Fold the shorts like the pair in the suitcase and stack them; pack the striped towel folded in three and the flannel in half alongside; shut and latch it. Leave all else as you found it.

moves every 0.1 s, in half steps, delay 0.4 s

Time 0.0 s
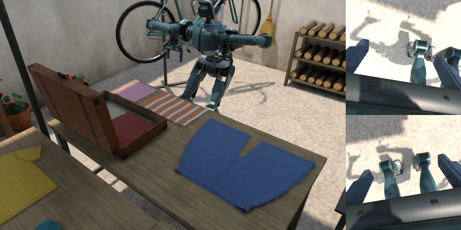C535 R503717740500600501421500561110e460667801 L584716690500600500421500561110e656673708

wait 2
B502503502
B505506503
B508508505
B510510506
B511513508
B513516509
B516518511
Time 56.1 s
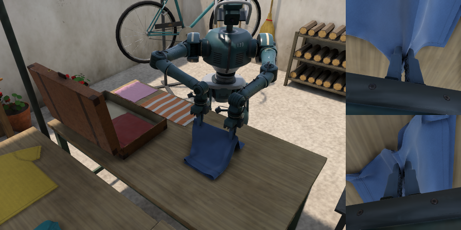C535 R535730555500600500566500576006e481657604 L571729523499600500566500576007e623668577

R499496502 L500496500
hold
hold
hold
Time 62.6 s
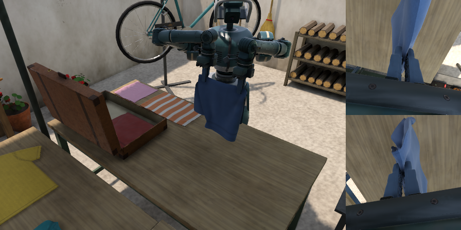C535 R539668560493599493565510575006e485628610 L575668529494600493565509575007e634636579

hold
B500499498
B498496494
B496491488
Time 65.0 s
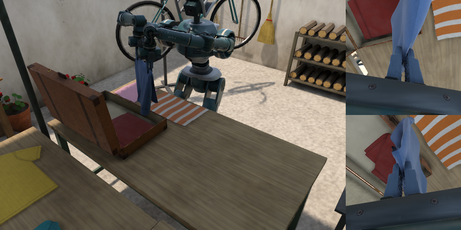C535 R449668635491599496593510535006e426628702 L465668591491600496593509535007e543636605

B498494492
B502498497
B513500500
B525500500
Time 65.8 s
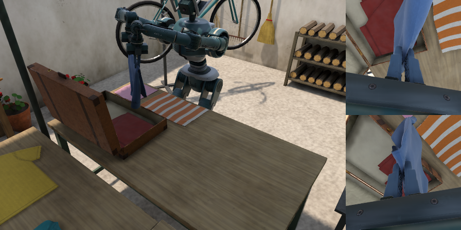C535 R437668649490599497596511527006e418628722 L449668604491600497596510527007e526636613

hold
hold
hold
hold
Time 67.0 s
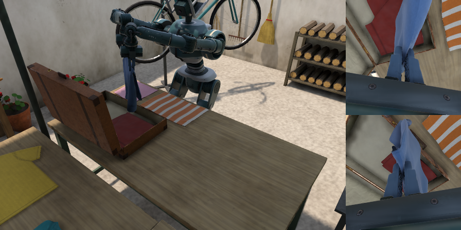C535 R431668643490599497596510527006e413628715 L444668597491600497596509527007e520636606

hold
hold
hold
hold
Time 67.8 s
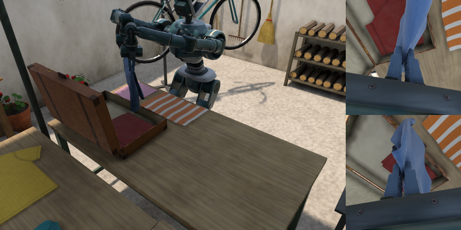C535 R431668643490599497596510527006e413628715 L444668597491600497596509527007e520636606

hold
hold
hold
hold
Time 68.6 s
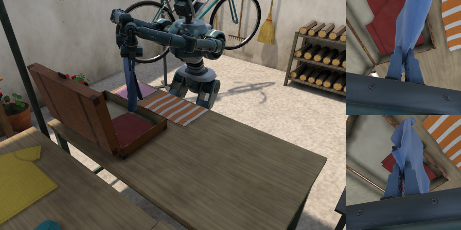C535 R431668643490599497596510527006e413628715 L444668597491600497596509527007e520636606

hold
hold
hold
hold
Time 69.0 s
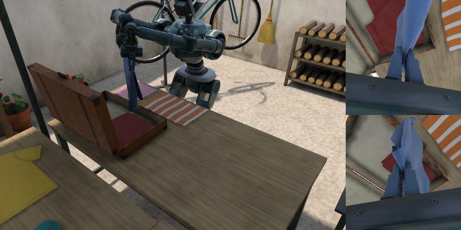C535 R431668643490599497596510527006e413628715 L444668597491600497596509527007e520636606

hold
hold
hold
hold
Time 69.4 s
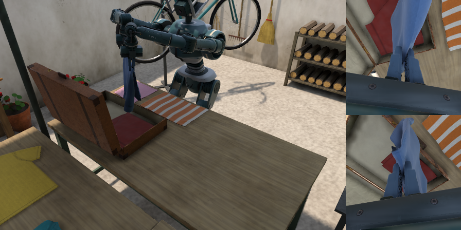C535 R431668643490599497596510527006e413628715 L444668597491600497596509527007e520636606

hold
hold
hold
hold
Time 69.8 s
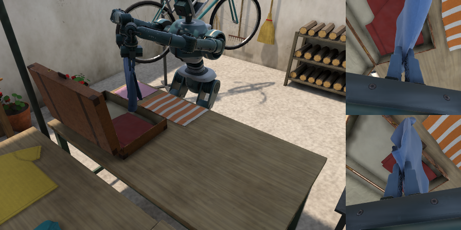C535 R431668643490599497596510527006e413628715 L444668597491600497596509527007e520636606

hold
hold
hold
hold
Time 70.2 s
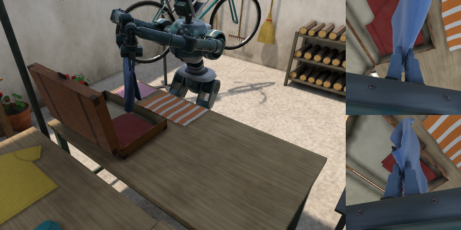C535 R431668643490599497596510527006e413628715 L444668597491600497596509527007e520636606

hold
hold
hold
hold
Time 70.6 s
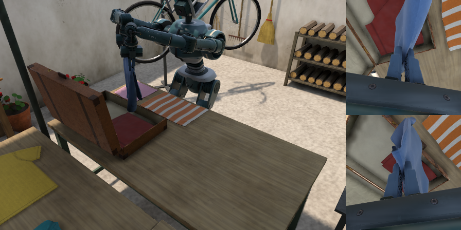C535 R431668643490599497596510527006e413628715 L444668597491600497596509527007e520636606

hold
hold
hold
hold
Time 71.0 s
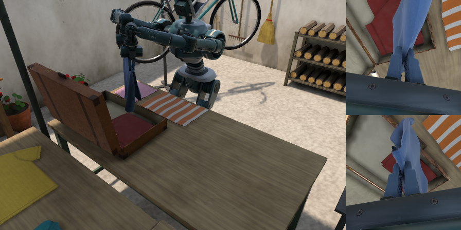C535 R431668643490599497596510527006e413628715 L444668597491600497596509527007e520636606

R498500484499496502500 L508500491499496502500
R495500467498490505500 L517500481498490505500
R493500460498488505500 L522500475496488505500
R493498460496488505500 L519500476496488505500
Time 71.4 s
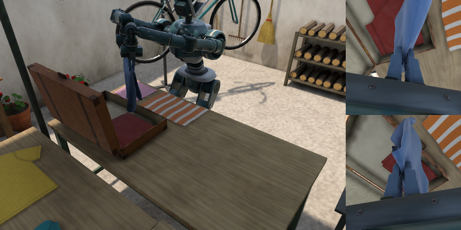C535 R431668643490599497596510527006e413628715 L444668597491600497596509527007e520636606

R491498461495488507500 L517498477497488507500
R492500457495486507500 L518498473497486507500
R492500453495486507500 L520500469495484507500
R490500452495486507500 L518500469495484507500
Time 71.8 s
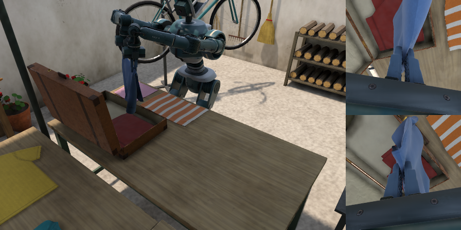C535 R430669636488599495593513533006e414628710 L447669593489599494594513533007e524637603

R487500451494484508500 L517500466497484507500
R487500449494482508500 L516500463496484509500
R486500448493480510500 L512500462494482508500
R482500446493480510500 L510500461494480508500
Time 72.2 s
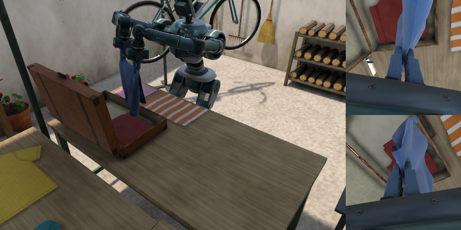C535 R428669627484598490589519542006e416628704 L451669587484598490589519542007e531637599

R479500447493480510500 L505500463493480510500e518496493
R479500447493480510500 L503502462493478510500
R477500448493478510500 L499500462493478510500
R474502449493478510500 L494502463493478510500
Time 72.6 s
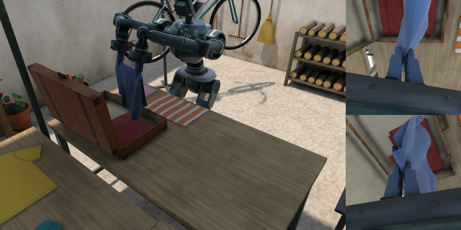C535 R425669616480597484581526553006e420629698 L454669579480597484581525553007e536638596

R472502453493478510500 L491504466494478508500
R470502454493480510500 L488504468493480510500
R468504458490488513500 L482504470489488510500
R468508458485496513500 L479508469485496513500
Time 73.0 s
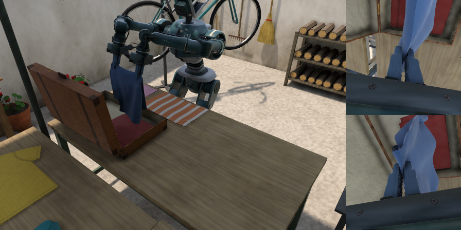C535 R420669604476594476570533564006e424631691 L454669571476594476569534564007e539638595

R468512462484500513500 L474514469485500513500
R469518465485500513500 L475518467486500511500
R471522468485500513500 L475520467486500511500
R472522468486500511500 L474524469486500511500
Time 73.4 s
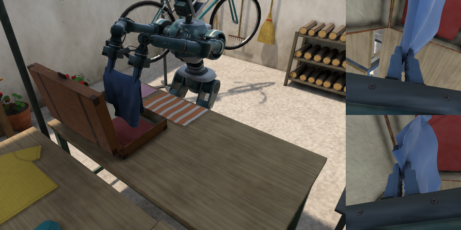C535 R414670594472591468559542569006e427634686 L451670564472590468559543569007e538639595

R475524472487500510500 L474524469487500510500e496512500
R476524474489500510500 L474524469487500510500
R477522477489500510500 L475522472489500510500
R479524478489500510500 L477524473489500510500
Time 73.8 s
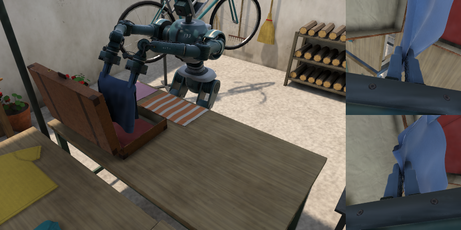C535 R408674587465584459555554564006e427637684 L445675557465584459555554564007e537643594

R478522480490500509500 L477522473490500509500
R479520482490500509500 L477520477491500507500
R487512490 L486510487
L496504494497500503500
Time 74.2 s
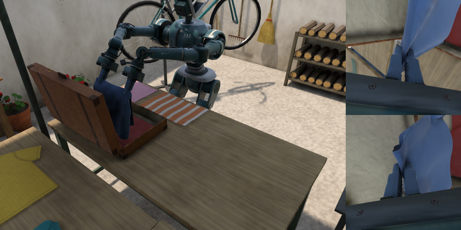C535 R403680581459578452551563559006e427641683 L439680551459578453551563559007e536646594

hold
L503498499
hold
R500498500
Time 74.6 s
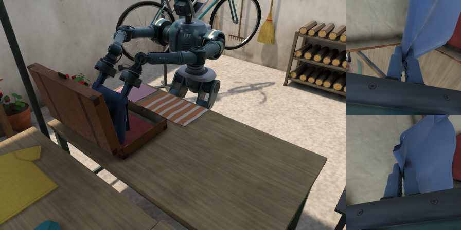C535 R399684578456573448548568556006e427645682 L435684547456574449548568556007e533650594

hold
R500498500
hold
hold
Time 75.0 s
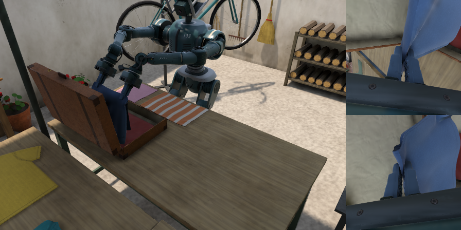C535 R399684578456573448548568556006e427645682 L436684547455573449548568555007e533650594

hold
hold
hold
hold
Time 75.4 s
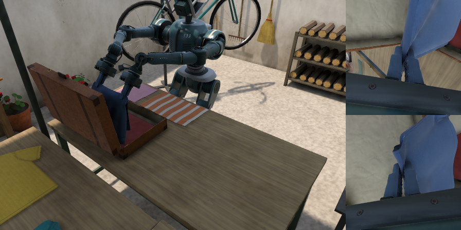C535 R399683578456573448548568556006e427645682 L436683547455573449548568555007e533650594

hold
hold
hold
hold
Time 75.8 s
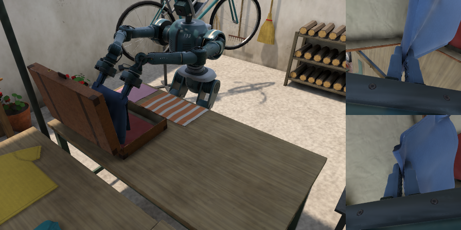C535 R399683578456573448548568556006e427645682 L436683547455573449548568555007e533650594

hold
hold
hold
hold
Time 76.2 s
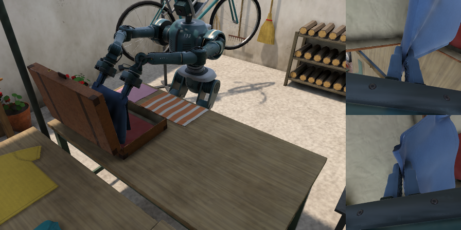C535 R400683578456573448548568556006e427645682 L436683547455573449548568555007e533650594

hold
hold
hold
hold
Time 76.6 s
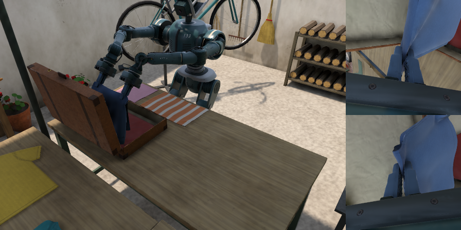C535 R400683578456573448548568556006e427645682 L436683547455573449548568555007e533650594

hold
hold
hold
hold
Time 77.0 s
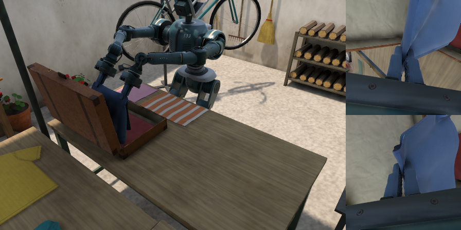C535 R400683578456573448548568556006e427645682 L436683547455573449548568555007e533650594

hold
hold
hold
hold
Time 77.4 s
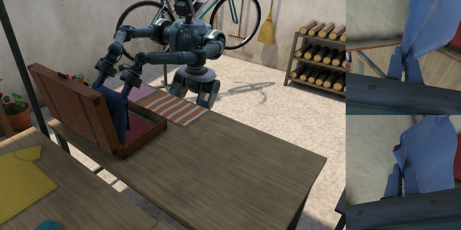C535 R399683578456573448548568556006e427645682 L436683547455573449548568555007e533650594

hold
hold
hold
hold
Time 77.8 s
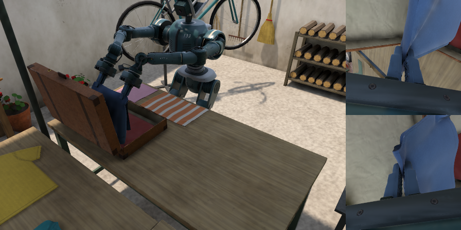C535 R399683578456573448548568556006e427645682 L436683547455573449548568555007e533650594

hold
hold
hold
R500510500500500500500 L502510501501500498500
R499522502503500499500 L502522501
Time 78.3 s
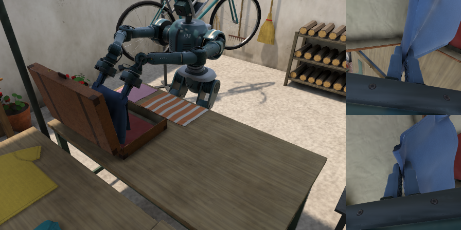C535 R399683578456573448548568556006e427645682 L436683547455573449548568555007e533650594

R499528502 L500528500503498497500
R500528500503502497500 L502528501
R501530503503502497500 L501530503503500497500
R503532503503500497500 L502532501503500497500
R501536503503500497500 L501534503503500497500
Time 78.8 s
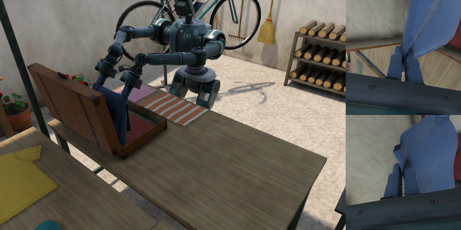C535 R400686578456574449548567556006e427646681 L436686547456574449548567556007e533651594

R502538505503500497500 L504538506503500497500
R506542507506500496500 L506542507504500495500
R507542509506500496500 L508544508504500495500e503510499
R509542510504500495500 L509544510506500496500
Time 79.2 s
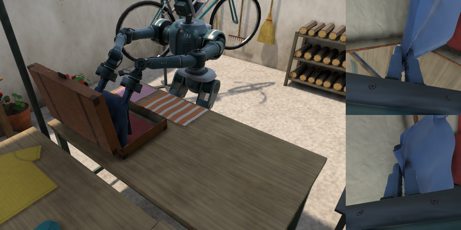C535 R400692578458576451550565558006e427649680 L436692547458576451549565558007e532654594

R510542513504500495500 L512542512506500496500
R511540514504500495500 L513540515504500495500
R513538515503500497500 L515538515504500495500
R514536517503500499500 L516536518
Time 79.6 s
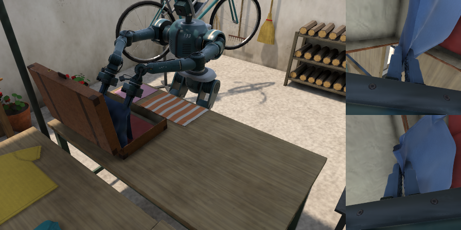C535 R401701579460579454552561560006e427653680 L437701548460579454552561560007e532657594

R515532520503500499500 L518534519503500497500
R519530521503500497500 L520530520
R519528521503500497500 L519528521503500497500
R518524523 L519526521
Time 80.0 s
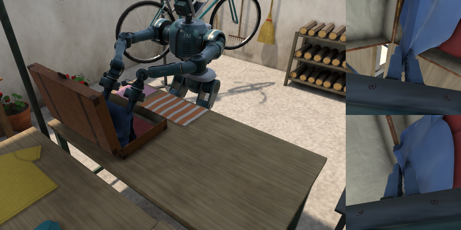C535 R403710582463582457554557562006e425656681 L440710551462582457553557562007e534660593

R518522523503500499500 L519524521502500496500
R517520521503500497500 L519520521
R517518521e492498508 L517516521503498499500
R517516521e492494509 L517516521e511498494
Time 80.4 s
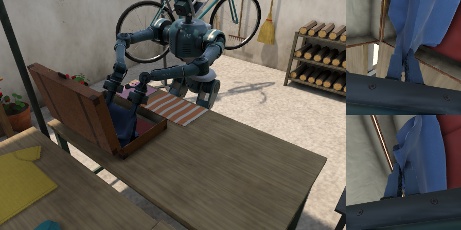C535 R407717587464583458555555563006e422657684 L443717556464583459554555563007e538663591

R516512518501500498500 L516514518503500499500
R510508513 L510506511
L503502503501500498500
L500500500
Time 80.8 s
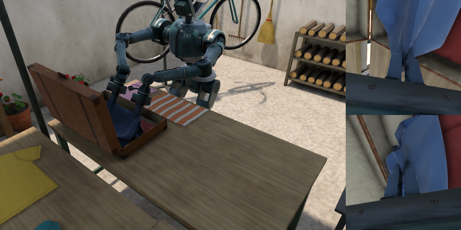C535 R411722591465585460555553564006e420657686 L447721561465584459555554564007e541665590

L500500500
hold
hold
hold
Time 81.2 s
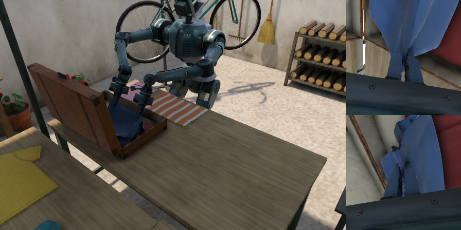C535 R413723594466585460556553564006e419657688 L449723563466585460555553565007e543664589

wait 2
R507504505502500501500 L507504505
R510510511 L510510511
R513512515503498499500 L513514515501500498500
R513514516 L514514517
R514516519501500498500 L514514517503500499500
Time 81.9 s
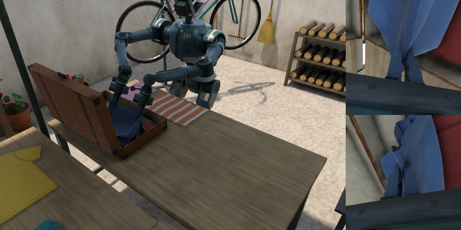C535 R413723594466585460556553564006e419657688 L449723563466585460555552565007e543664589

R515518520 L516516518503500499500
R515518520503500499500 L517518521
R517520521503500497500 L519522521503500497500
R521522522 L519522521
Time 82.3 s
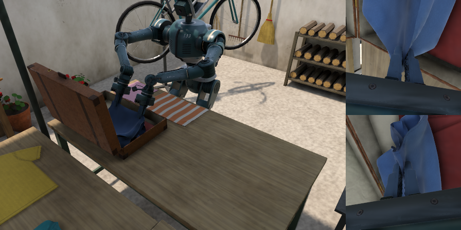C535 R416726597466586461555552565006e418657689 L452726566466586461556552565007e545665589

R520522524503500499500 L520522524
R520522524503500499500 L522522525501500498500
R520524524503500497500 L521524522503500497500
R522526525503500497500 L520526524504500495500
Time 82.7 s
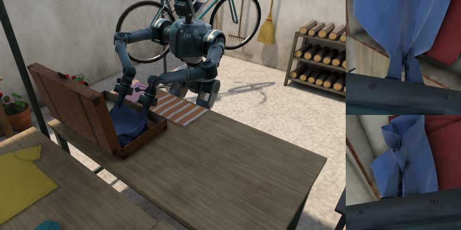C535 R419730601467587462556550566006e417658690 L456730570467587462556550566007e548667588

R520524524504500495500 L520524524504500495500
R520524524504500495500 L521522522504500495500e507502499
R519522521506500496500 L519522521504500495500e507502499
R518522519506500496500 L517522521506500496500e504506500
